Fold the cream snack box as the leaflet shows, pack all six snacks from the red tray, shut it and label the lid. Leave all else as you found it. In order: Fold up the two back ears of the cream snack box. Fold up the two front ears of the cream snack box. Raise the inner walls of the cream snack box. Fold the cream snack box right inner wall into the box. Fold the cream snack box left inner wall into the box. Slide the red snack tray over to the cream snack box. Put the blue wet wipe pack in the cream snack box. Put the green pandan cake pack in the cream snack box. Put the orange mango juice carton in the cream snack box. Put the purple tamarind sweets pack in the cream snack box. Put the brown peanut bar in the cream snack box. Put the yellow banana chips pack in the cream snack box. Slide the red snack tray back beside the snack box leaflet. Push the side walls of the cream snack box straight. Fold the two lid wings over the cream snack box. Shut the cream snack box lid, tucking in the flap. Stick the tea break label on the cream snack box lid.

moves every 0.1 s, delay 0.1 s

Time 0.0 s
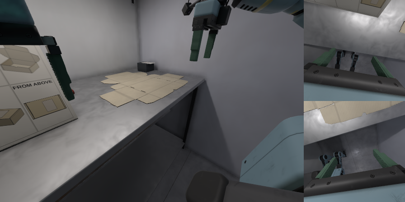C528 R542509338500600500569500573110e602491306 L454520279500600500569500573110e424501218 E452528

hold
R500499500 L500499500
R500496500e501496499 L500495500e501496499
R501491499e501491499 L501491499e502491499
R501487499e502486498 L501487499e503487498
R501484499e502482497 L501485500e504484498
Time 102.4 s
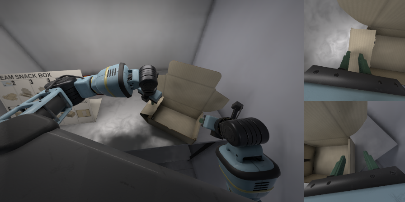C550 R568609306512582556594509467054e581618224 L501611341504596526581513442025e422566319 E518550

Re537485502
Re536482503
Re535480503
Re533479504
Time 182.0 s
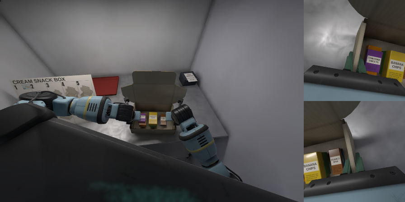C550 R532642333500591542600500500009e566615244 L470642333500590543600500500009e395574309 E518550

R476499509500490501500 L477501489500491500500
R482499506500493500500 L484501492499493500500
R490499503 L491501495
R496499501500499500517 L497501498500499500517
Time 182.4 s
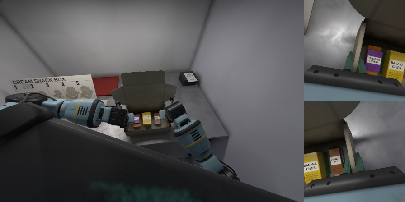C550 R525642336496591542599500510009e563613248 L462642330496591542599500510009e390573306 E518550

hold
hold
L500500500
hold
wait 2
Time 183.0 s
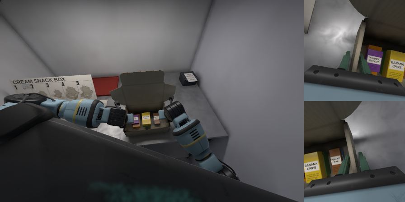C550 R524642336496591542599500510026e563613248 L462642329496590542599500510026e390573306 E518550

hold
R501501500
R503501500 L502500501 B500501502
R505500500 L505500502 B499501504
R507500500500501500500 L507500503500501500500 B498502506
R510500499500502500500 L509500503500502500500 B498502508
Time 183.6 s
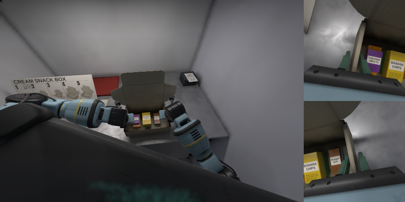C550 R526642336496591542600500510026e564613248 L464642330496590542599500510026e391574306 E518550

R512500499500502500500 L512500503500502500500 B497503510
R513500500500502500500 L514500504500503500500 B497503511
R516500499500503500500e511500497 L516500505500503500500 B496504513
R519500499500504500500 L517500505500503500500 B496504515
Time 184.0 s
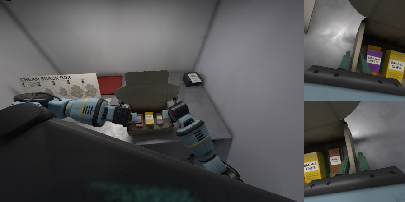C550 R531642336497591542600500507026e567614247 L469642331497590543600500506026e395575308 E518550

R520500499500503500500 L519500505500503500500 B496505517
R521500497500503500500 L521500506500504500500 B496505518
R523500497500504500500 L523500507500504500500 B495506519
R525500497500505500500 L524500506500504500500e520501510 B494506520
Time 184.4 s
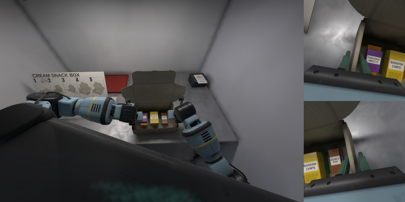C550 R540642334499591542600500501026e572614244 L478642334499591543600500501026e403578311 E518550

R525500496500504500500 L525500505500504500500 B494506522
R527500496500504500500 L527500505500505500500 B494506523
R528501495500505500500 L528500505500505500500 B494507523
R528500495500505500500 L529499505500505499500 B494507523
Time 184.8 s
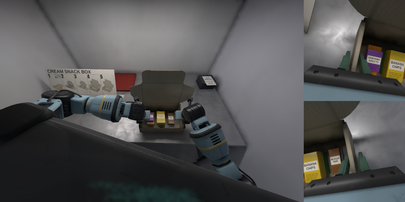C550 R552642333502591542600500495026e577615241 L489643336502591542600501494026e412579315 E518550

R527500494500505500500 L529500504500505499500 B494507524
R528500494500505500500 L529500504500505500500 B493507525
R529500493500505500500 L529500504500505500500e525500507 B493507525
R528499492500505500500 L529499503500505500500e525499506 B493507524
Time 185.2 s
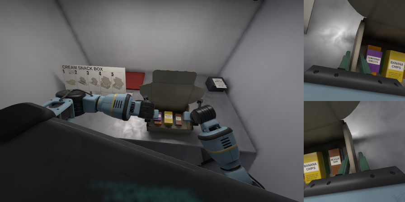C550 R564642330505591542599500487026e582616236 L502643338505591542599500487026e423580317 E518550

R527500492500505500500 L528500502500505500500e525500504 B494507523
R526500492500505500500 L528500501500504500500e524501503 B494507523
R526501491500504500500 L527501501500504500500 B494506523
R525501491500504500500 L527500501500505500500 B494506522
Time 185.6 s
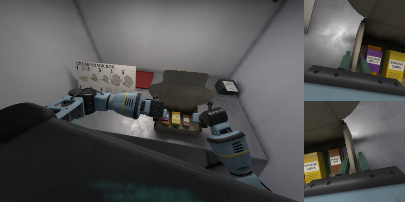C550 R575642326508591541598501480026e588616231 L514643338508591541598500481026e433581318 E518550

R524499492500504500500 L526499501500505499500 B495506521
R522500492500504500500 L524499500500504500500 B495506520
R520500492500504500500 L522500500500503500500 B495505519
R519500492500504500500 L521500499500503500500 B495505517
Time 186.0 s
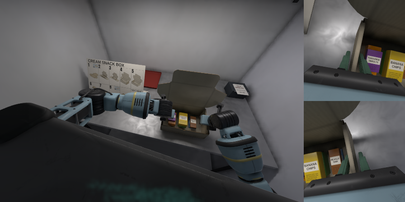C550 R585642322510591541597501474026e592615227 L525642338511591541597500474026e443581318 E518550

R517500492500503500500 L519500498500503500500 B496504515
R515501493499502500500 L517500499500503500500e514497500 B496504514
R514500495499502500500 L514500500500503499500e512496500 B497504512
R511500495500502500500 L512500499e509498500 B497503510
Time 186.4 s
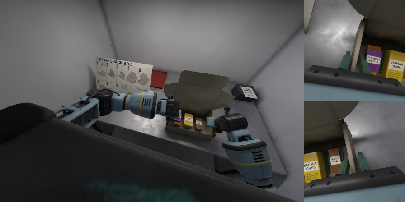C550 R592642319512591540595501470026e595615224 L533642338512591540595500470026e449580318 E518550

R509500496500502499500 L510500499500502500500e509500499 B498502509
R507501496500502500500 L508500499 B498502507
R505499498 L505499500 B499502504
R502501499 L502501500 B500501502
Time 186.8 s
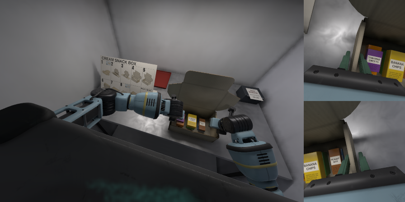C550 R596642317513591540595501468026e596615222 L536642337513591540595500468026e453580318 E518550

L501500500
hold
hold
hold
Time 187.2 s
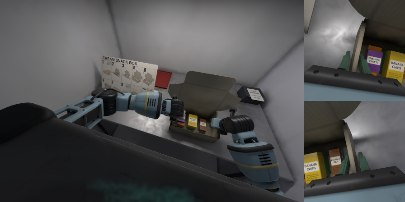C550 R596642317513591540595501468026e596615222 L537642337514591540595500468026e453580318 E518550

hold
hold
hold
E493501
E471502
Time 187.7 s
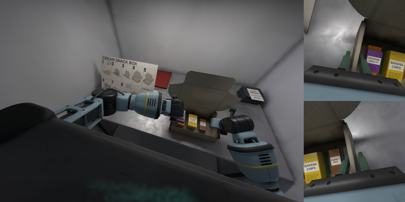C550 R596642317513591540595501468026e596615222 L537642337514591540595500468026e453580318 E518550

E439504
E409506
E396507
E404506
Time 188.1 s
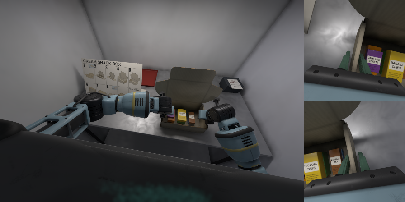C551 R570642339502591542600501493026e595614247 L508642343503591542600500493026e432580303 E503551

E433504
hold
hold
hold
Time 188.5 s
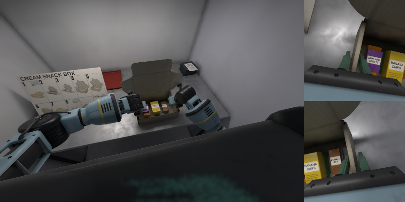C552 R537642355490591541598501522026e586614273 L476642341491591541598500522026e414580281 E487552

hold
hold
hold
R501485498503500501500 L501485499501500500500
R502471497505500501500 L502470498502500501500
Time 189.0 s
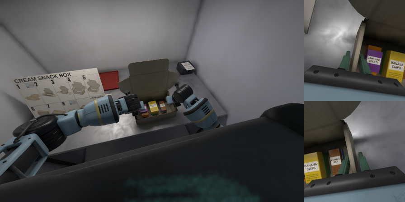C552 R536639355490590542597501522026e587614274 L475639341491591541597500523026e413579281 E486552

R502464496506501501500 L501463498502501501500
R502465497506501501500 L501466498502501501500
R501465497506500501500 L500465499502500501500e495482506
R502468498505499503500 L499467498502501499500
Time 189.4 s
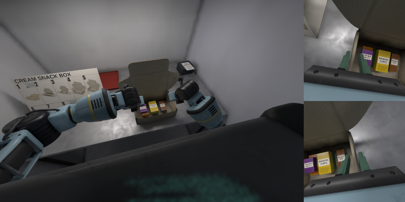C552 R536624353489586550598500522026e589613275 L475624340490589545598500522026e411572283 E486552

R509478501499495510500 L491477497501504490500
R516488505493490517500 L483489496499508480500
R520493508491488520500 L478493495498509474500
R520492508491487521500 L478492495499510473500
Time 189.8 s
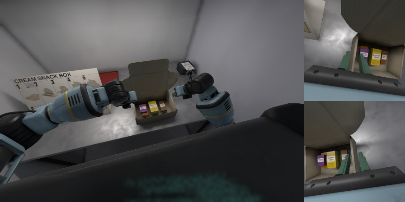C552 R542617355465584542592522532026e595610274 L469617338516589544596476513026e395572274 E486552

R521491508491487521500 L479491495499511474500
R521490508491486520500 L479490496499512476500
R517488509493484517500 L481488499501514481500
R513485510496481513500 L483486503503517486500
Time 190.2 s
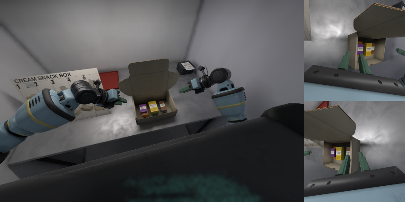C552 R551613358435573522573551546026e600606278 L461612337552578536584445497026e380574260 E486552

R508483512501479508500 L487483508506521492500
R504482514506477503500 L490482512508524498500
R499480517510474498500 L494480517511527504500e510488520
R495478519513471495500e498462538 L496479520514529509500
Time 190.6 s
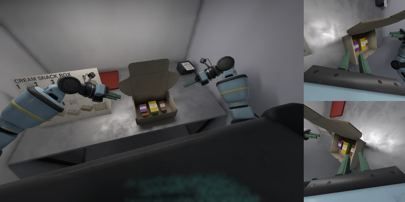C552 R553605364427568502549550571026e599596291 L456604342566571524574444463026e381571263 E486552

R493478520515470494500e499455537 L496478522516531512500
R495478520517470493500e495454534 L496479522516531512500
R494478521517470493500e488454532 L496478522516531512500
R494479521517470493500e483453530 L495479521516531512500
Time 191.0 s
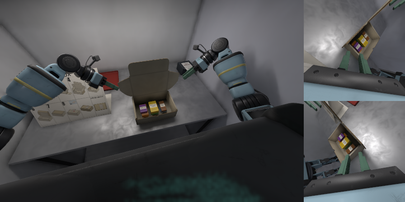C552 R550595373437576488514527595026e597576307 L454595351562578512554469422026e390563275 E486552

R494478522517470493500e476454527 L495478522516531512500
R496478521516472494504 L495478521515529512504
R497487513510482496500 L497487513509518508500
L499496505504507503500
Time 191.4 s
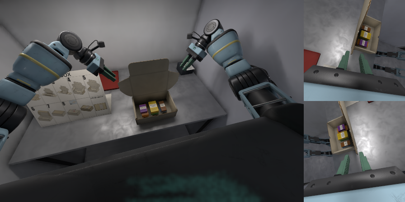C552 R549587381449584482479508597030e587560316 L453587360553584505522492403030e401553284 E486552

hold
hold
L500499500
hold
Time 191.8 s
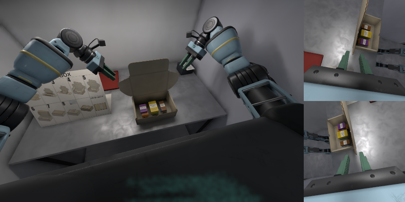C552 R549587381449585483478507597030e587560316 L453587360553585506521493403030e401553284 E486552

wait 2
R491514498499500500500 L509515502499499500500
R483529495498500499500 L517530503498499500500
R478537494 L521538504497500499500
R480532494498499500483 L519533504498500499483
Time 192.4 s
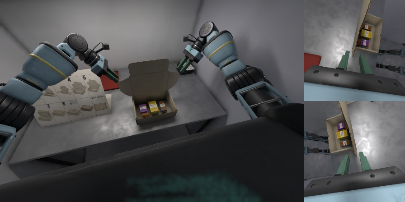C552 R544595379450585481479509597030e585565315 L457595360553585504522491403030e406558285 E486552

R487520495 L512520502
R496506498500500500500 L504507500
hold
R500500500500500500487 L500500499500500500487
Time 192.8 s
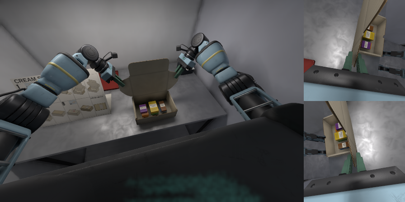C552 R539602378450584480478510597013e583568315 L462602361554584503522490403013e409560286 E486552

hold
hold
hold
R500500499500502500500 L500500500500498500500
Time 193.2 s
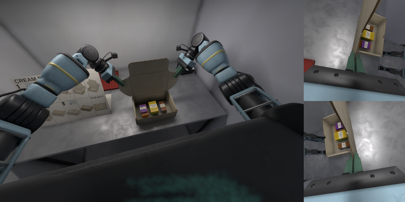C552 R539602378450584480478510597002e583568315 L462602361554584503522490403002e409560286 E486552

R499500496500512499500 L502500497500488501500
R499499492501523497500 L505499493499476502500e474503486
R498499488501530497500 L508499490499470503500
R496499487501533497500 L509499490500468503500
